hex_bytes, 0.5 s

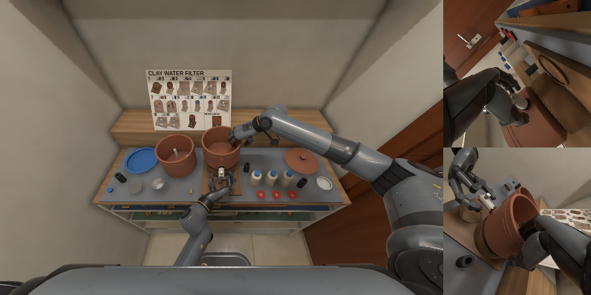R 88 520 460, 0 97 26, -100 0 0, 36, tips 17 20 123, 26 73 125, 6 74 124, -15 73 121. L -1 586 330, 0 0 100, -100 -9 0, 56, tips 17 -9 124, 27 -80 124, 6 -83 125, -13 -40 66. Base. Head 0 50. Camera 711, 0 77 64, 100 0 0

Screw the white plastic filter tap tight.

8008008008008008009E68008008008008008008008008008008008008008008008008008009578027B8800803866801800862801800800800800800800800800
